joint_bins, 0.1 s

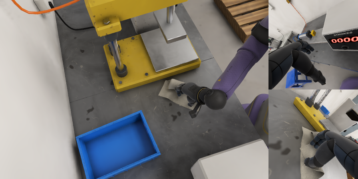R joints -12 12 13 93 -26 -96 108, 221 -498 18, -4 -8 -100, -49 -87 9, 43, tips 17 8 105, 26 67 106, 7 67 106. L joints 32 1 -65 110 -1 -108 65, 353 -41 226, -8 0 -100, -100 0 8, 83, tips 17 11 104, 26 -92 107, 7 -92 107. Torso joints 499. Camera 618 -421 868, -35 -30 -89, -48 87 -11

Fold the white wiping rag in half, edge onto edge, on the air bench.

130 128 128 126 128 128 128 203 128 126 127 128 130 128 128 130 128 128 128 128 128 128 128 128 255 128 128 128 128 128 128 128 128 128 128
